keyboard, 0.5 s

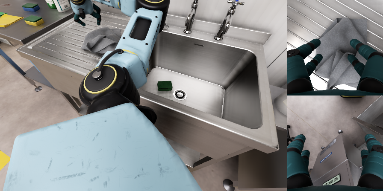R 427 267 -177, 0 100 0, -34 0 94, 112, tips 19 -66 131, 19 66 131, -19 66 131, -19 -66 131. L -261 283 674, -7 82 57, 99 0 12, 57, tips 19 37 131, 19 -36 131, -19 -36 131, -19 36 131. Camera 1300, 0 80 59, 100 0 0

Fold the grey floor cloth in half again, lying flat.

L> d18 f8 w62 i3 q2 z28 thumb 0 12 0 index 0 -12 0 middle 0 -12 0 ring 0 12 0
